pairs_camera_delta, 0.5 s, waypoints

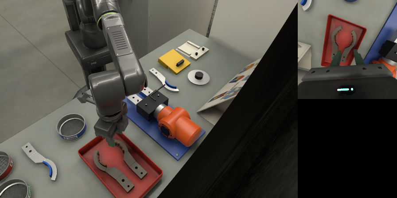R -107 120 679, -2 66 76, 36 -70 62, 40. Base. Camera 723, 2 -65 -76

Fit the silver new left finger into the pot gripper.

position x=+30 y=-89 z=+50 rotation rx=+0.9 ry=-20.4 rz=-23.5 grip=+4 | base forward=+0 left=+0 turn_left=+0.0
